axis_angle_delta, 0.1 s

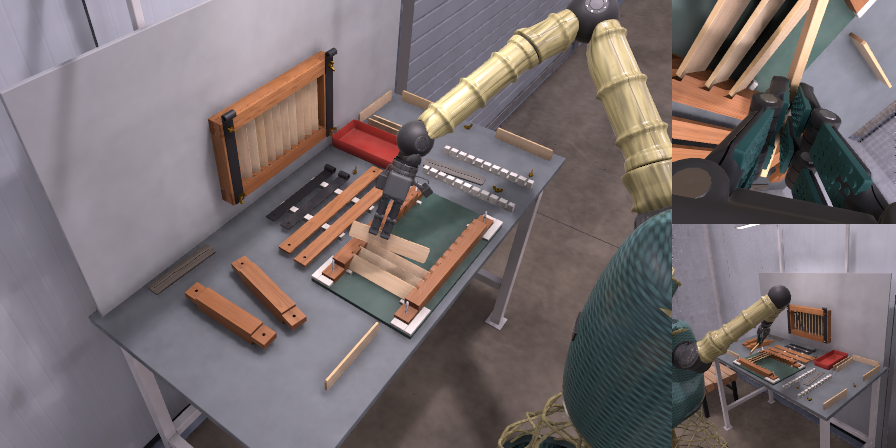R 672 -115 143, 12 51 -85, -23 85 48, 5. Base. Camera 331 848 1127, 31 -65 -69, -90 -43 0

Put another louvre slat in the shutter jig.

position: -0.9 -4.1 -1.0; rotation: 0.55 0.42 -0.73 8.9; gripper: 0.0
